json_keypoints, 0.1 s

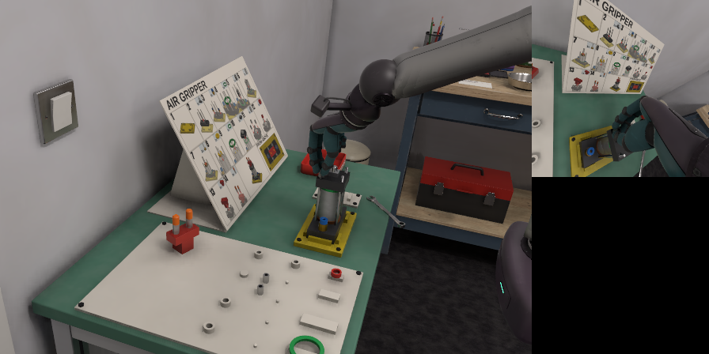R 513 -16 152, 0 0 -100, 74 -68 0, 2, tips 15 39 124, 24 55 125, 6 57 125, -10 40 63, -21 39 57. Base. Camera 344 881 588, 27 -85 -46, -94 -33 6
{"arm": {"points": [512.3, -15.7, 272.0, 504.6, -8.3, 152.0, 520.8, -23.2, 152.0], "thumb": [15.4, 38.9, 124.3], "index": [23.7, 54.5, 125.1], "middle": [5.7, 57.4, 125.0], "ring": [-9.6, 39.9, 63.2], "little": [-20.9, 39.0, 56.8]}, "base": [0.0, 0.0, 0.000]}

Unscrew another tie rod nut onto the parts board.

{"arm": {"points": [512.3, -16.4, 272.4, 503.8, -11.8, 152.3, 521.3, -21.3, 152.4], "thumb": [16.0, 46.5, 121.9], "index": [22.9, 51.3, 124.2], "middle": [5.6, 53.6, 123.4], "ring": [-9.6, 39.9, 60.2], "little": [-20.0, 39.0, 54.1]}}
